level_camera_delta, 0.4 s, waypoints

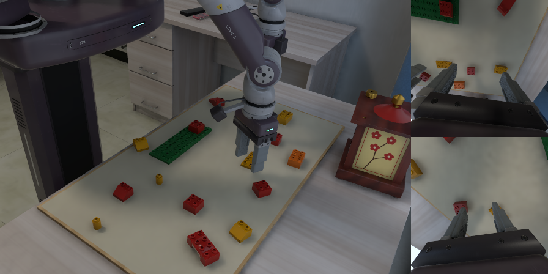R 126 511 664, -1 100 0, -48 -1 88, 54. L 170 414 884, 0 100 0, 58 0 81, 94. Base. Camera 583, 3 57 82, 100 -5 0

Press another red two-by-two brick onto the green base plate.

R530511457500512500500 L500500500
